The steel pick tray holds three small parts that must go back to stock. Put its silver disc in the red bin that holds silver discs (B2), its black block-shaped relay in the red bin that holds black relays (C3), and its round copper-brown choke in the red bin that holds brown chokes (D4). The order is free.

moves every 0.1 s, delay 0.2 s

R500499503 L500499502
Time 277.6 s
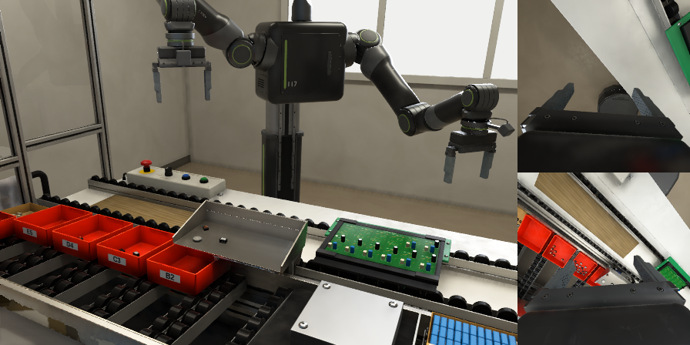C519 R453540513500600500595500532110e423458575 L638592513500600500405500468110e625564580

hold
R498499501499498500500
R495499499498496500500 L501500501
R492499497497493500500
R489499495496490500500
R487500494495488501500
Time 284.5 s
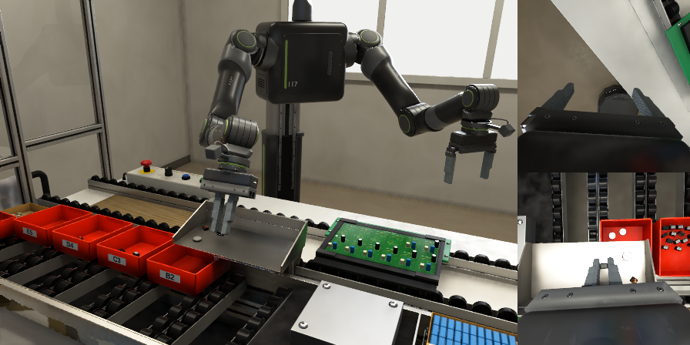C519 R477596448481587455408500539014e466568542 L639592513500600500405500468110e625564580

R454497516494502503500
R454501516493502503500
R456506516493502503500
R457511515494502503500
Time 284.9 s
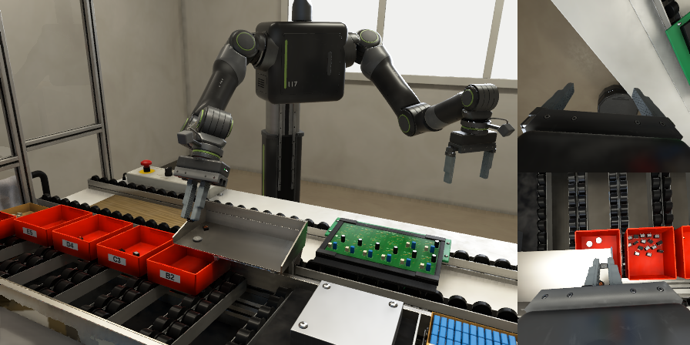C519 R458594454476582449409499541014e447570551 L638592513500600500405500468110e625564580

R461518514494501503500
R466524512494501503500
R475529510496501502500
R485530507497501502500
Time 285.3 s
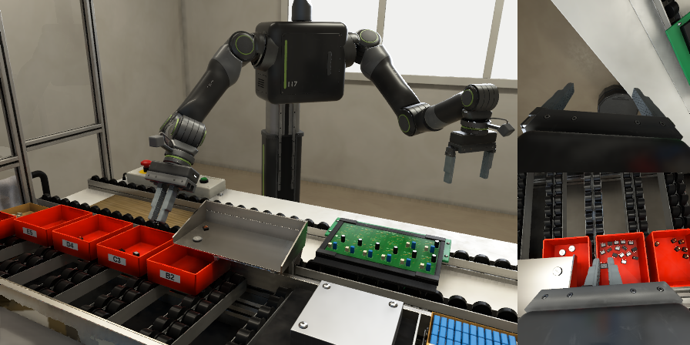C519 R442599459472577443410500543014e437570560 L638592513500600500405500468110e625564580

R494528504498501501500
R498524502
R500518501
R500513502500500500515
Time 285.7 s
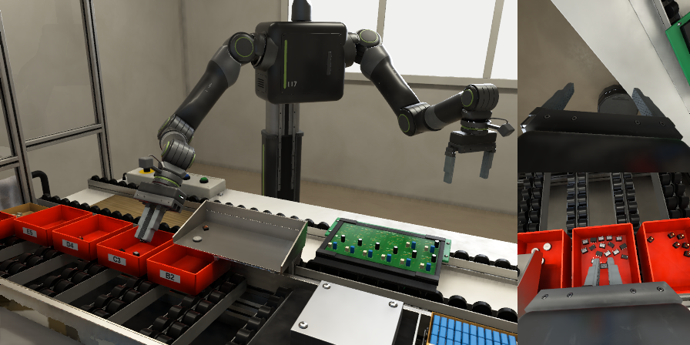C519 R434612462470573439410500545014e435574567 L638592513500600500405500468110e625564580

R500506502500500500512
hold
hold
hold
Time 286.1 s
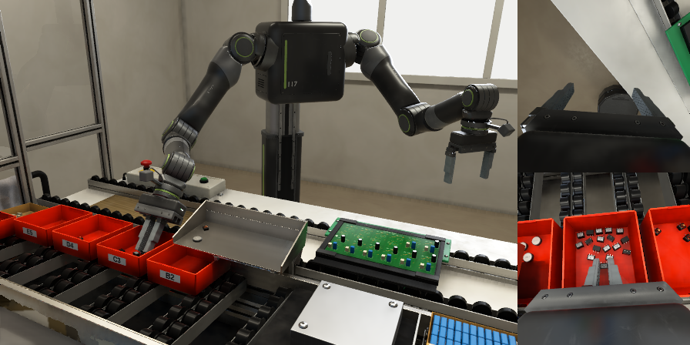C519 R433619462470573439410500545017e437576568 L639592513500600500405500468110e625564580

hold
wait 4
R501497502
hold
hold
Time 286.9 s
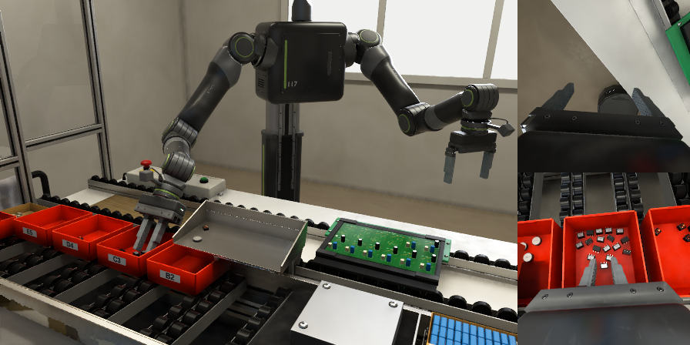C519 R433619462470574439410500545026e437576568 L638592513500600500405500468110e625564580

hold
R502489504502502498500
R504478507504505496500
R507468508506508493500
